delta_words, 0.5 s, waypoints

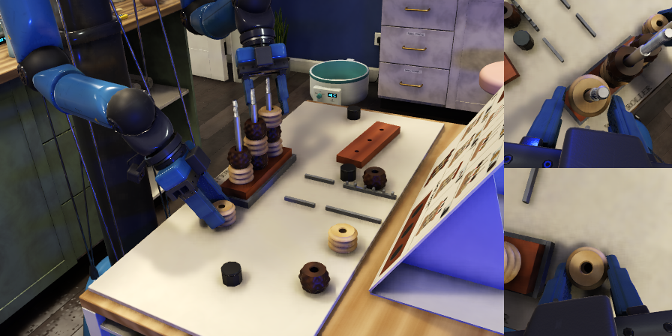R -96 528 770, 54 84 -8, -14 0 -99, 44. L 2 433 964, 9 84 -53, -99 0 -17, 52. Base. Camera 559, -4 50 86, 100 7 0

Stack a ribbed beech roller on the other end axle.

R right 3 up 64 away 12 ccw 4 close 10 L left 5 up 12 away 22
